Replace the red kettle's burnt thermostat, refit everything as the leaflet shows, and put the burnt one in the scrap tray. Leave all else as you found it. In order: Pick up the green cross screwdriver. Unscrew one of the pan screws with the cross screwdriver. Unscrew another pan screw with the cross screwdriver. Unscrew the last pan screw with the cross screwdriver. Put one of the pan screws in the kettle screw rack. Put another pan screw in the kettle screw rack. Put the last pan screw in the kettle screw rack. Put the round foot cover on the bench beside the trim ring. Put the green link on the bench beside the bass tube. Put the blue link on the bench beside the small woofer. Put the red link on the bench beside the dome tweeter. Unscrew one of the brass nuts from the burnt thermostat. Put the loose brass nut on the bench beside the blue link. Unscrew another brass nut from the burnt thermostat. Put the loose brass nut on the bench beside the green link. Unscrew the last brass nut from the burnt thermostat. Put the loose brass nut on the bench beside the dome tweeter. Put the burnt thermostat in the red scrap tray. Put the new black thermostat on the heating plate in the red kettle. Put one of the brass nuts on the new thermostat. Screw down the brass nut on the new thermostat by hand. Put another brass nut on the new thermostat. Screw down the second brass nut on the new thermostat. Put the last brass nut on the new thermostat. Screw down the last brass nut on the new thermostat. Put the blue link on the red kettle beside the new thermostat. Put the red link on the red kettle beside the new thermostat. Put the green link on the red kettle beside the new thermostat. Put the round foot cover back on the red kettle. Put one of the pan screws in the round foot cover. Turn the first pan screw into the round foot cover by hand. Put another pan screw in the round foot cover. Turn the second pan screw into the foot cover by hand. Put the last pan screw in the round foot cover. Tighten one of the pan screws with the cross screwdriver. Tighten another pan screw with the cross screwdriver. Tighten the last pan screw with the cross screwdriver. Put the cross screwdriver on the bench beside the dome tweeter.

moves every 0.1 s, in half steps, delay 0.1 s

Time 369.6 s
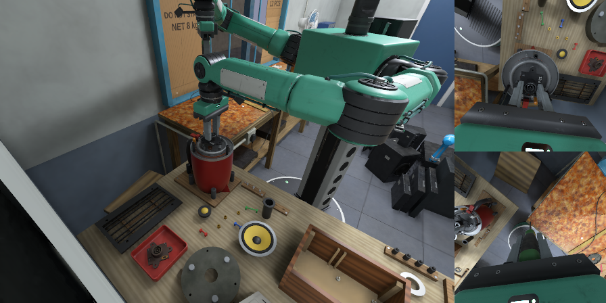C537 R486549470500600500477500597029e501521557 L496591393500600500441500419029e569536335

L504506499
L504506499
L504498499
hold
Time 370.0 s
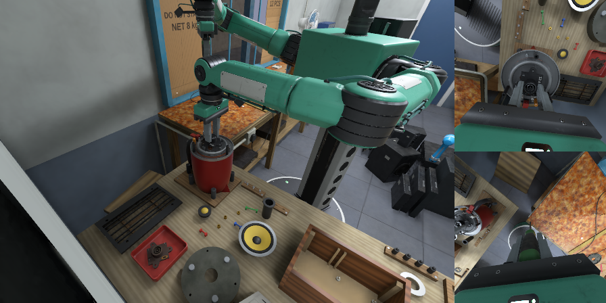C537 R485550470500600500477500597029e501521557 L496592393500600500441500419029e569537334

hold
hold
L504496499500500500500
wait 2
L503500498
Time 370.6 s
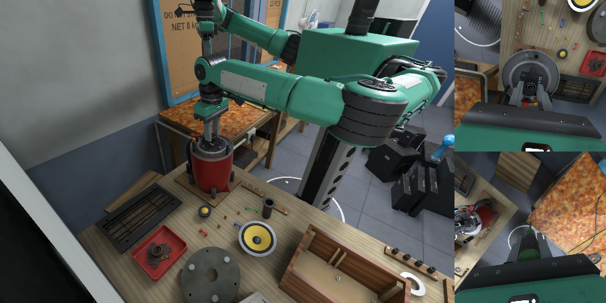C537 R486549470500600500477500597029e501521557 L496592393500600500441500419029e569536334

L503502498
hold
L504500499
hold
L503500500
hold
L502500499
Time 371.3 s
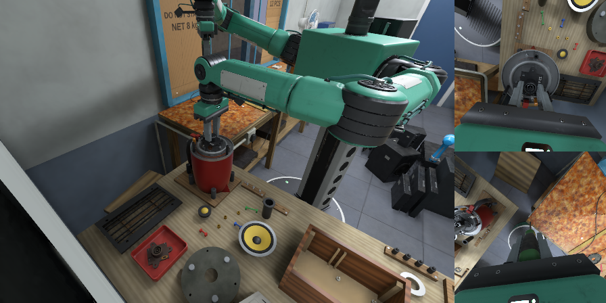C537 R486549470500600500477500597029e501521557 L496592393500600500441500419029e569536334

hold
L502500496
L505498496
hold
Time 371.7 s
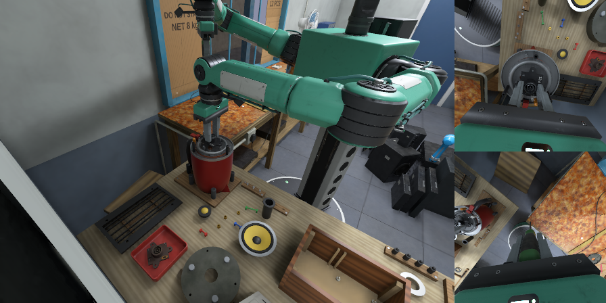C537 R486549470500600500477500597029e501521557 L496592393500600500441500419029e569537334

L506498498
L507498499
L506498501
L504498502
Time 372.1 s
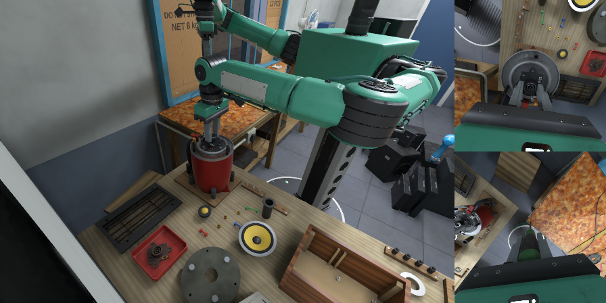C537 R485550470500600500477500597029e501521557 L496592393500600500441500419029e569537334

hold
hold
L504498499
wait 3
L503502500
L503508500
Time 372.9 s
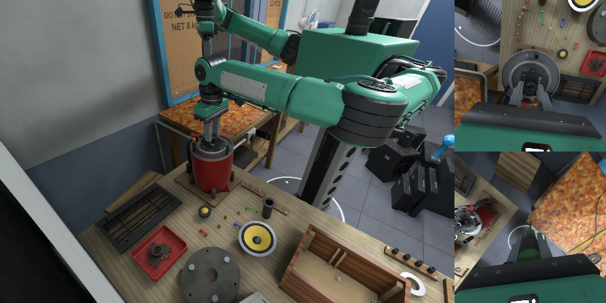C537 R486549470500600500477500597029e501521557 L496593393500600500441500419029e569537334

L503508500
L504506499
L504506499
L504504499
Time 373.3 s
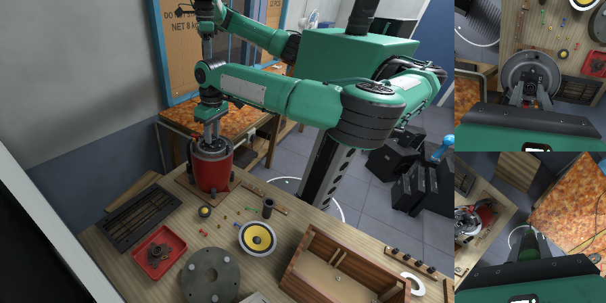C537 R486549470500600500477500597029e501521557 L496594393500600500441500419029e569538334

L503498500
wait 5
L504498499500500500515
L504498499500500500509
hold
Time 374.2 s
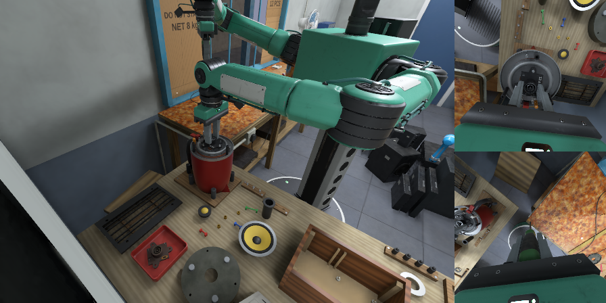C537 R486549470500600500477500597029e501521557 L496594393500600500441500419039e569538334

hold
hold
hold
L502480499
L500462497
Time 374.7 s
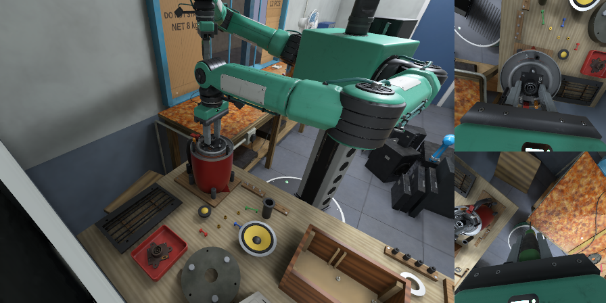C537 R486549470500600500477500597029e501521557 L496593393500600500441500419038e569537334

L505454481
L510458458500498500497
L514472428500496500507
L518490407500494500504
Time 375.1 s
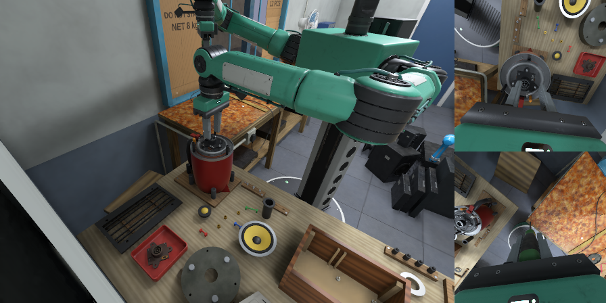C537 R486549470500600500477500597029e501521557 L497585385500600500442500418035e573533330

L520500397500494500500
L520502397500492500500
L519508403500492500497
L522522408500492500494
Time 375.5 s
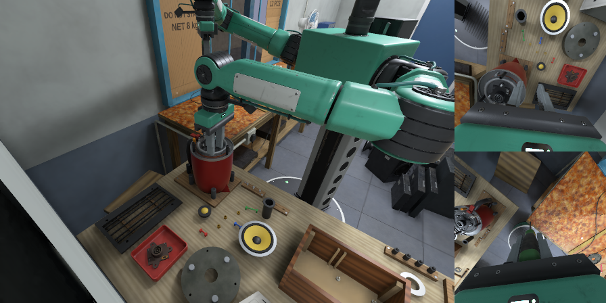C537 R486549470500600500477500597029e501521557 L501586362500600500447500415028e584535320

L518550427500492500500
L512576444498492501496
L510592464498494501500
L510594477500492500500e508538494
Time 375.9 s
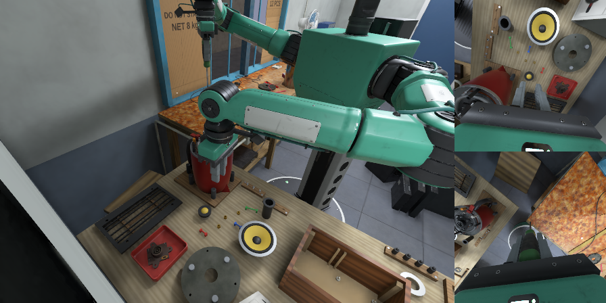C537 R486549470500600500477500597029e501521557 L504601349500600500452500413021e591543315

L505594483500492500500
L500598484498492501500
L500600490500492500500
L498590494500494500503
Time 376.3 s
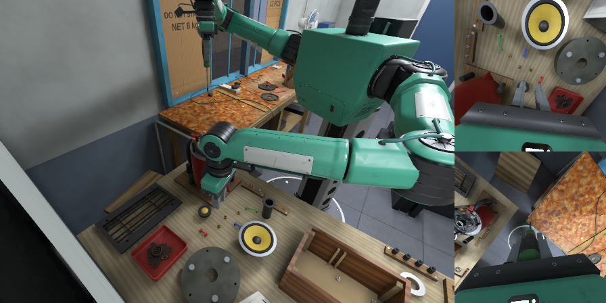C537 R486549470500600500477500597029e501521557 L504623346500600500457500410021e590552315

L502576499500494500500
L504562502498492501500
L505544503498492501495
L504530502500492500500
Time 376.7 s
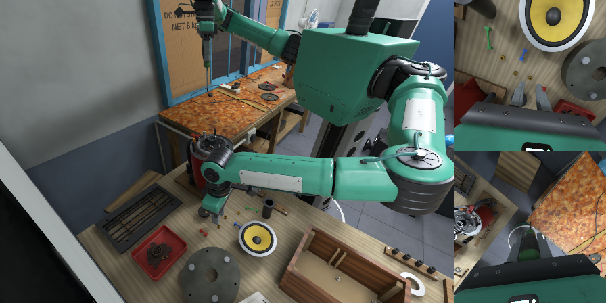C537 R486549470500600500477500597029e501521557 L504637346500600500462500407019e589559317

L503514500
hold
hold
hold
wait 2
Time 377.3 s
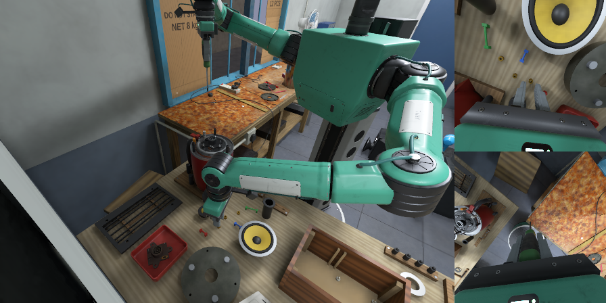C537 R486549470500600500477500597029e501521557 L504639346500600500464500407019e589560317

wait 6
L504514499501500502503
L506530498
L505532496498500501494
L502522499
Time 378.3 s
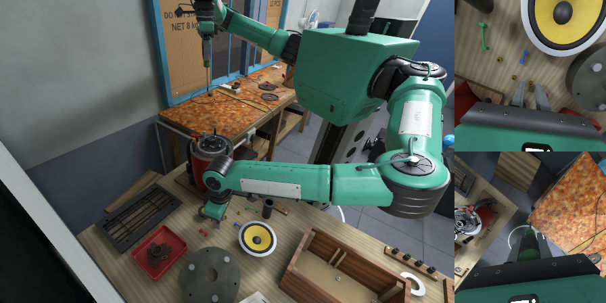C537 R486549470500600500477500597029e501521557 L504644346500600500464500407021e590563318

L503510500500500500500
L503502500
hold
L503498500500500500484
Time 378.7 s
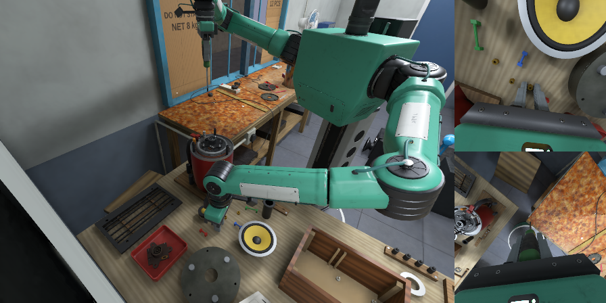C537 R486549470500600500477500597029e501521557 L504646346500600500464500407016e589564318

hold
hold
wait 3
L502482499
L502460499
